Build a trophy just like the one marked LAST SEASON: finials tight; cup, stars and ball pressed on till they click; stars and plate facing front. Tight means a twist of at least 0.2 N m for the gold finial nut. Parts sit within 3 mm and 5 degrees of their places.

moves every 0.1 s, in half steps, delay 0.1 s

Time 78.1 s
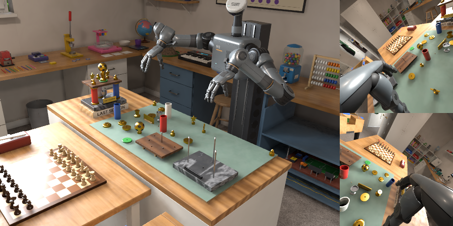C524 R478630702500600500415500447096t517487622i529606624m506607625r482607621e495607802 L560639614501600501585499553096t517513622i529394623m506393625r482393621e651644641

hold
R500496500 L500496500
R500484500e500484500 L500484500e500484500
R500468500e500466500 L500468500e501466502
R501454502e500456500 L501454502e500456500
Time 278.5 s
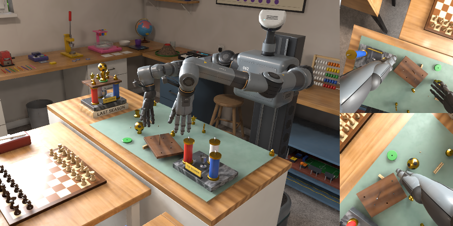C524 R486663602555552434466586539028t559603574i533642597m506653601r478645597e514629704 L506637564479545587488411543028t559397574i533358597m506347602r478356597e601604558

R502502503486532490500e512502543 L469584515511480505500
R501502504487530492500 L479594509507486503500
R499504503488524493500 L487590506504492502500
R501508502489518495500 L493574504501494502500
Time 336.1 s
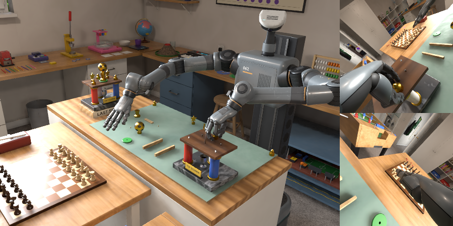C524 R448670593500600500447500415029t559603574i533643596m506653601r478644597e510622689 L551658546498600500586502552030t517476624i526430625m506430625r487460567e662602534

L498500501498400501500t500499500i500502500m500502500e413510503
L498500501497400499500t500495500i499506500m500506500
L498498501499402498500
L501500502499430498500t500501500i499506500m500506500
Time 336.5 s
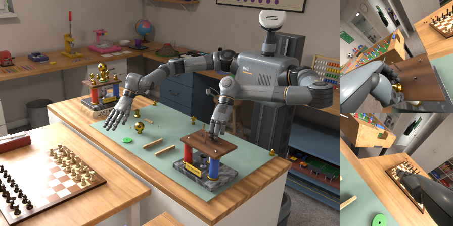C524 R448670593500600500447500415029t559603574i533643596m506653601r478644597e510622689 L550657546498600499518502598023t517474624i525435625m506435625r487460567e640606535

L500500500498470497500t500501500i499506500m500506500
Li499506500m500501500
L503500501500502500500t501494499i500503499m500503498
L501500502500532500500t501486497i500504498m500505497r500500497e527492494
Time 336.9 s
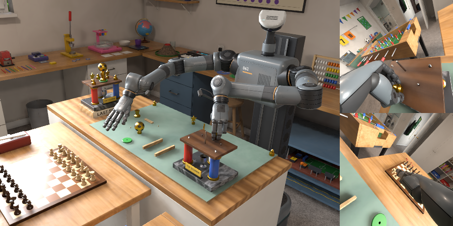C524 R448671593500600500447500415029t559603574i533643596m506653601r478644597e510622689 L550657546500600498505502600021t517476624i525439626m506438625r487460567e635607536

L501502502500570500500t502481495i499508497m500508497
L503500501500592500500t501485496i499507497m500506497r500500497e591484485
L502500499500600500500t501485496i499508497m500507497r500500497
L502500499500600500500t501483495i499509497m500508497r500500497
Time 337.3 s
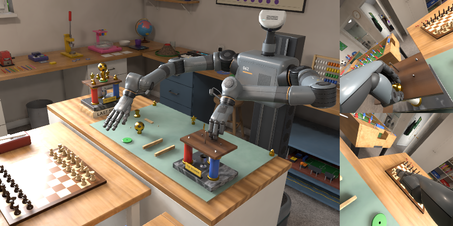C524 R448670593500600500447500415029t559603574i533643596m506653601r478644597e510622689 L550658546499600498555502583018t518473623i525438625m506439624r487459564e647604534

L502500499500600500500t500483495r500500497
L502500499501596502500r500500497e557480506
L501500497501590502500
L501500497500584500500i499510497r500499497
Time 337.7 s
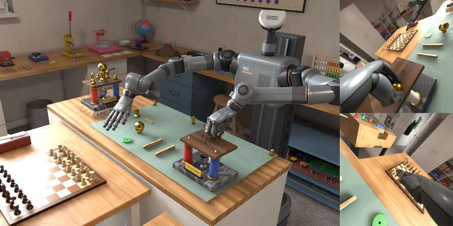C524 R448670593500600500447500415029t559603574i533643596m506653601r478644597e510622689 L550658546498600500597502524018t517472623i525438625m506439624r487459560e663602534

L501500497500582500500
L499500496501580502500
L499500496500584500500r500499499e467536493
L498500497502592499500
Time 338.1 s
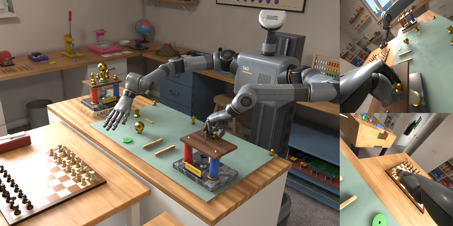C524 R448670593500600500447500415029t559603574i533643596m506653601r478644597e510622689 L550658546498600501593502463018t518472623i525437625m506439624r487458557e662600534

L498500497502596499500
L499500498502598499500
L499500498502600499500
L499500498502600499500e396510521
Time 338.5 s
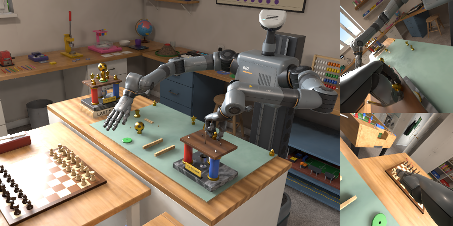C524 R448670593500600500447500415029t559603574i533643596m506653601r478644597e510622689 L551658546499600503535503406018t518472623i525437625m506439625r486458557e642611534

L499500498500600500500e396492528
L499500498500598500500t499486496i499509497m500507497
L499500498499566498500t499494499i500504499m500503499
L500500500499526498500t500501500i500499500m500500499
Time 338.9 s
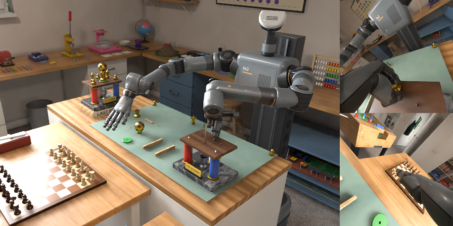C524 R448670593500600500447500415029t559603574i533643596m506653601r478644597e510622689 L551658546500600504474504403018t518472623i525437625m506438625r486458557e627610539

L500500500i500499500m500499500
Lt500502500i500499500m500498500
Lt500502500i500498500m500498500
Lt500505500i500495500m500495500
Lt499506500i501494499m500493499r500501505
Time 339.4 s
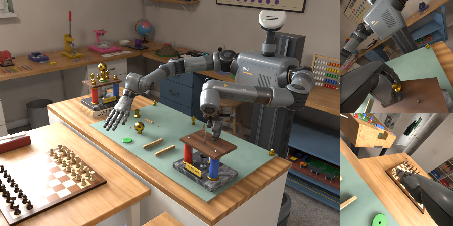C524 R448670593500600500447500415029t559603574i533643596m506653601r478644597e510622689 L550658546501600503469503405023t518474623i525434625m506435625r486458557e623610541

Lt499506501i500496500m500495500r500502506
Li500499500m500498500r500502507
Lt499503500r500501505
L500500500r500500504
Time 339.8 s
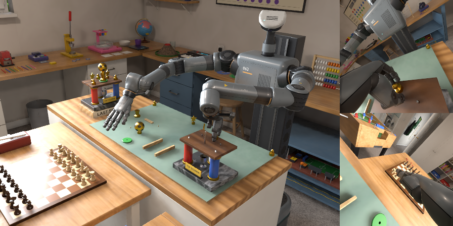C524 R448670593500600500447500415029t559603574i533643596m506653601r478644597e510622689 L550657546501600503469503405033t517479624i526429625m506429624r487460563e623610541

hold
hold
L500500500500460500500
L500500500500420500500t500499500e574496470
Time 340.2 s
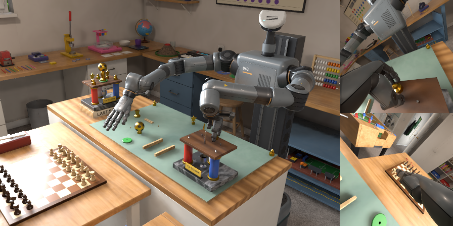C524 R448671593500600500447500415029t559603574i533643596m506653601r478644597e510622689 L550657546501600503469503405035t516481623i526430625m506430624r487460566e623610541

L503500498500406500500
L503500498501406502500t501498500
L501500502501406502500t500497500e596480482
L501500502501404502500
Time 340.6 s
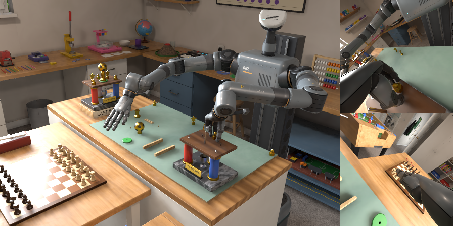C524 R448670593500600500447500415029t559603574i533643596m506653601r478644597e510622689 L550658546500600502533502406034t516480623i526430625m506430624r487460566e641609535

L500500500501404502500
L502500499501406502500t501499500
L501500502501412502500
L499500503502418503500
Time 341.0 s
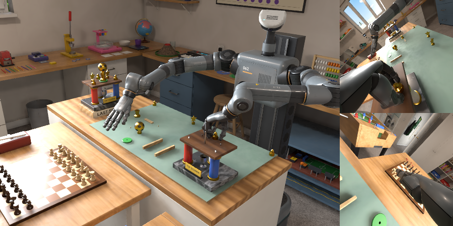C524 R448670593500600500447500415029t559603574i533643596m506653601r478644597e510622689 L550658545499600501591501459031t517477623i526430625m506430624r487460566e661601534

L499498503499420503500t500499500
L501500504499422503500e510510501
L499500503499420503500
L500500500498412501500
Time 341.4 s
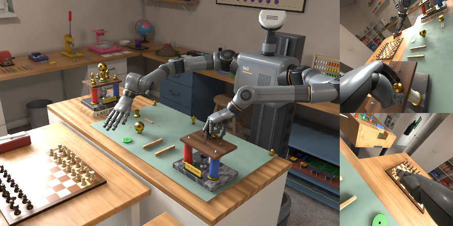C524 R448670593500600500447500415029t559603574i533643596m506653601r478644597e510622689 L550658546498600501599502510031t517477623i526430625m506430624r487460567e664601534

L498500501500406500500
L498500501498406501500
L498500501498406501500t500497500i500505500m500504500
L500500500500404500500t500496500i499506500m500505500e411512506
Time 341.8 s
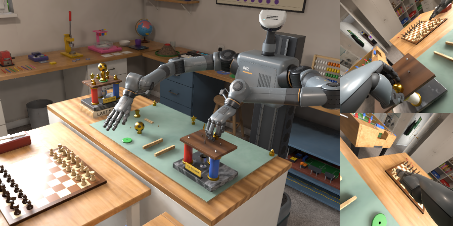C524 R448670593500600500447500415029t559603574i533643596m506653601r478644597e510622689 L550658546498600499570502571031t517477623i526430625m506430624r487460567e655605533

L500498500499416498500t500501500i499506500m500505500
L498498501496454498500i499506500m500505500
L498502501499486498500t501501500i499506500m500505500
Li499506499m500505500
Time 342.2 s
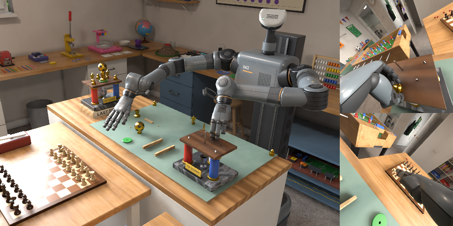C524 R447671593500600500447500415029t559603574i533643596m506653601r478644597e510621689 L550658546499600498521502598024t517477623i525438625m506436625r487460567e640608535

L503500501499512498500i500501499m500505500
L501500502499548498500t500498500i500503499m500501500
L501502502500580500500t501490498i499506498m500503498r500500499e575486491
L504502502500594500500t501484496i499510497m500506496r500500497
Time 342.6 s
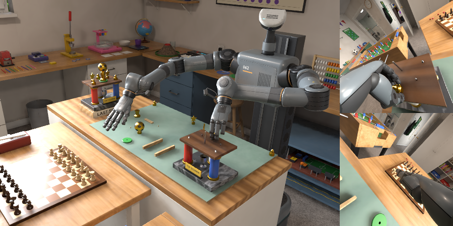C524 R447671593500600500447500415029t559603574i533643596m506653601r478644597e510621689 L550658545499600498535502594021t517477624i525439625m506440625r487460567e644607534

L503500501500596500500t500482495i499511496m500508496
L503500501500596500500i499512496r500500497
L504500499501596502500r500500497e557480506
L503500498501590502500t500485496r500500497
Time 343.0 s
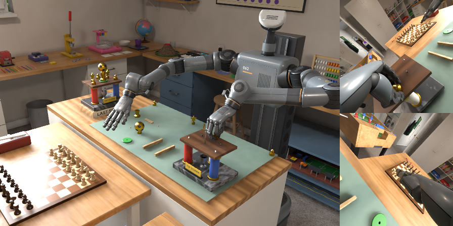C524 R448670593500600500447500415029t559603574i533643596m506653601r478644597e510622689 L550658546499600499588502548018t518474623i525440625m506440624r487460563e660605533

L502500496501584502500r500500497
L504500495500582500500
L503500493498580501500r500499497
L501500494500582500500
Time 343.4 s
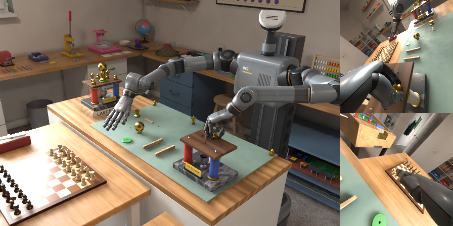C524 R448670593500600500447500415029t559603574i533643596m506653601r478644597e510622689 L550658547498600501599502484018t518474623i525440625m506440624r487460560e663601534

L501500494500590500500
L501500494501596502500t499485496r500499499
L501500494501596502500e418524504
L498500494500596500500
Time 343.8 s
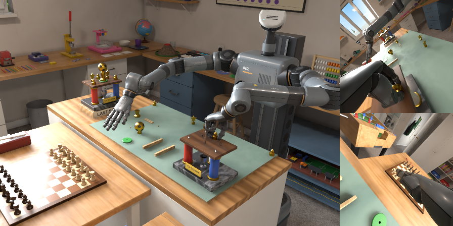C524 R448670593500600500447500415029t559603574i533643596m506653601r478644597e510622689 L550658547499600503568503426017t518474623i525439625m506440624r487458557e653607533

L498500494500596500500
L498500494500596500500
L498500494498596501500e406500531
L497500495498574501500t499493498i499507498m500504498
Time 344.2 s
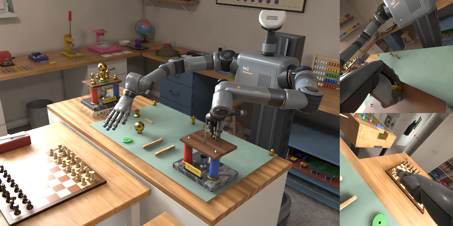C524 R448670593500600500447500415029t559603574i533643596m506653601r478644597e510622689 L551658547500600504493504400017t518473623i525439625m506440624r487458557e628611539

L498500497499536498500t500501500i500501500m500501500
L498500497i500499500m500499500
R500500500 Lt500502500i500499500m500499500
Lt500502500i500499499m500498499
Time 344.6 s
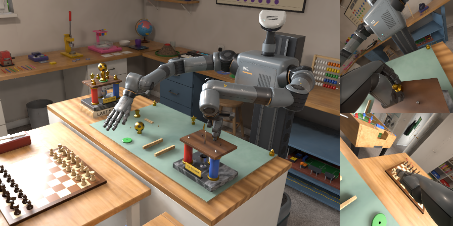C524 R448670593500600500447500415029t559603574i533643596m506653601r478644597e510622689 L551658546502600504469504405020t519474623i525437626m506438625r487458557e623610541

R500500500 Lt500503500i500499499m500498499
Lt499504500i501493499m500493499r500501504
R501500497 Lt498505501i501492499m500493500r500502506
Li501495500m500495501r500502506
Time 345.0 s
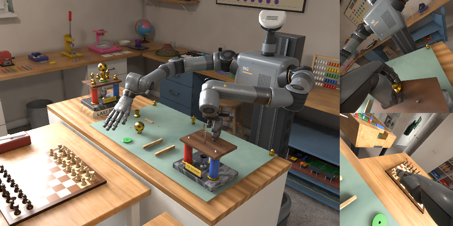C524 R448670593500600500447500415029t559603574i533643596m506653601r478644597e510622689 L550658546502600503468504405029t518477623i525432625m506432624r487459559e623610541

L500500500t498504501i500499500m500499501r500501505
Li500502500r500500504
hold
hold
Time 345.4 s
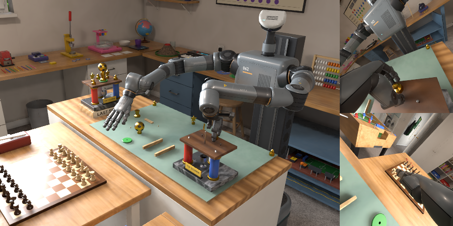C524 R448670593500600500447500415029t559603574i533643596m506653601r478644597e510622689 L550657546501600503468504405035t517480624i526429624m506430625r487460565e623610541

L500502500500458500500
L500502500500416500500t499501500e579498467
L503502498501402502500
L503500498501400502500t501499500
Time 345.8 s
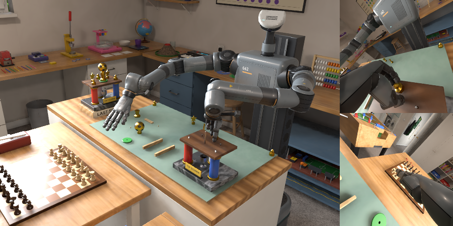C524 R447671593500600500447500415029t559603574i533643596m506653601r478644597e510622689 L550657546501600503508502400035t515481624i526430624m506430625r487460566e636610536

L502500499503398501500e603482482
L500500500503400501500
L501500502501404502500t502499500
L503502501499406503500t502498500
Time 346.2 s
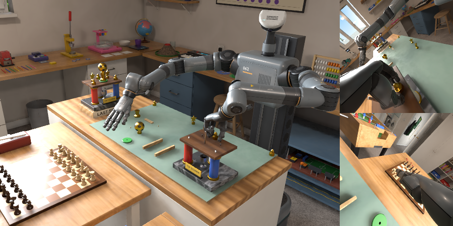C524 R448671593500600500447500415029t559603574i533643596m506653601r478644597e510622689 L550657546500600502574502433034t516481624i526430624m506430625r487460566e656605533

L503502501501412502500
L501502502501418502500
L499502503499420503500
L498500504499416503500e506516498
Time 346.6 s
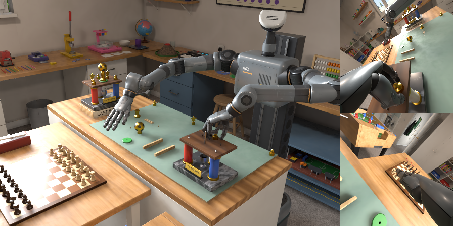C524 R448670593500600500447500415029t559603574i533643596m506653601r478644597e510622689 L550658545499600501600501492033t517479624i526430624m506430625r487460566e664601534

L499502503501410502500
L500502500499404503500
L498500501498400501500t499499500
L498498501498400501500t499498500
